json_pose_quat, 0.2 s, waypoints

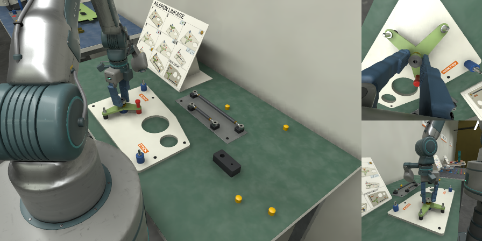R 377 432 54, 0 1 -100, 91 41 0, 28. Base. Camera -3 -411 684, 47 61 -64, 79 -62 -1
{"arm": {"position": [0.377, 0.432, 0.054], "rotation": [0.004, -0.543, -0.839, -0.002], "gripper": 0.028}, "base": [0.000, 0.000, 0.000]}

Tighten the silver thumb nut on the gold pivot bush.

{"arm": {"position": [0.377, 0.424, 0.053], "rotation": [-0.001, -0.745, -0.667, -0.001], "gripper": 0.000}, "base": [0.000, -0.001, 0.000]}
